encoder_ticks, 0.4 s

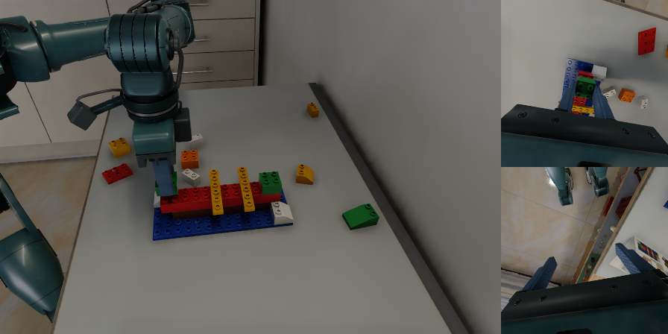R joints 114 17 -68 94 -63 115 -92, 351 -34 285, 0 0 -100, 0 100 0, 110. L joints 63 85 -46 126 98 -105 97, 322 361 94, 0 1 -100, -83 56 1, 30. Torso joints 255. Base. Camera 691 183 463, -54 52 -66, 68 73 2
3344,2239,1276,3115,1336,3358,1000,110,2760,3017,1526,3486,3166,851,3156,30,255,0,0,2048

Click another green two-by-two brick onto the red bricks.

3344,2239,1276,3115,1336,3358,1000,110,2748,3021,1518,3489,3154,871,3153,21,255,0,0,2048
